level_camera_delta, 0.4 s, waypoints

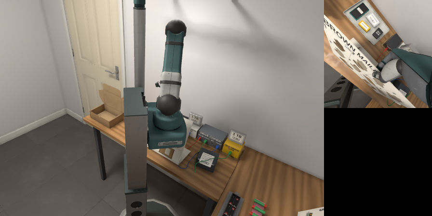R 59 742 1105, -33 77 -54, 43 63 64, 0, tips 15 40 123, 17 53 123, 3 53 123. Base. Camera 1005, 3 54 84, 100 -6 0

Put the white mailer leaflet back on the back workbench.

R500501499500500500505t500496500i499504500m500504500 B500500500
